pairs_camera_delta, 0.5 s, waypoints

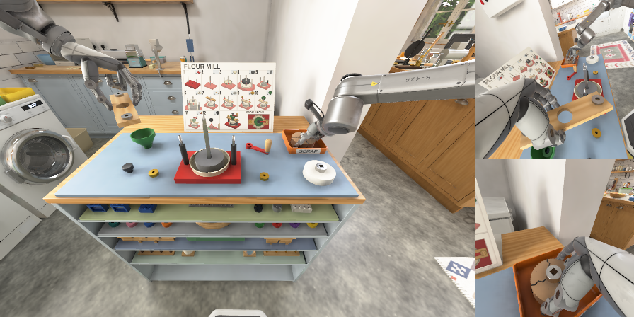R 265 -80 638, -35 43 83, 72 -44 53, 57, tips 10 1 134, 17 100 136, 7 48 67, -11 47 60. L -322 -156 442, 16 88 45, -82 37 -44, 43, tips 14 -20 134, 26 -79 135, 6 -79 135, -11 -47 60. Camera 381, 0 -77 -63

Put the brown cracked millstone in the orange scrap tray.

R: position x=+0 y=-1 z=+0 rotation rx=+0.0 ry=+0.1 rz=-0.1 grip=+4 thumb thumb_x=+0 thumb_y=-3 thumb_z=+0 index index_x=+0 index_y=+3 index_z=+0 middle middle_x=+0 middle_y=+0 middle_z=+0 ring ring_x=+0 ring_y=+0 ring_z=+0 | L: position x=+0 y=-1 z=+0 rotation rx=-0.1 ry=+0.0 rz=+0.0 grip=-15 thumb thumb_x=+1 thumb_y=-18 thumb_z=-3 index index_x=-1 index_y=+8 index_z=-1 middle middle_x=+0 middle_y=+9 middle_z=-3 ring ring_x=+0 ring_y=+1 ring_z=+0
